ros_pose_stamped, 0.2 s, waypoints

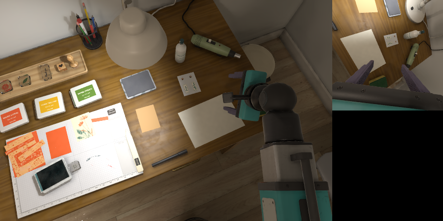R 676 296 163, 37 28 -89, 87 22 43, 94. Camera 295 370 900, 31 12 -94, 38 -92 1
pose: {position: {x: 0.6760, y: 0.2960, z: 0.1629}, orientation: {x: 0.582, y: 0.777, z: 0.229, w: 0.066}}
gripper: {position: 0.0940}

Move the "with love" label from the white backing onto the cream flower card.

pose: {position: {x: 0.6828, y: 0.3148, z: 0.1556}, orientation: {x: 0.636, y: 0.726, z: 0.259, w: 0.047}}
gripper: {position: 0.0870}
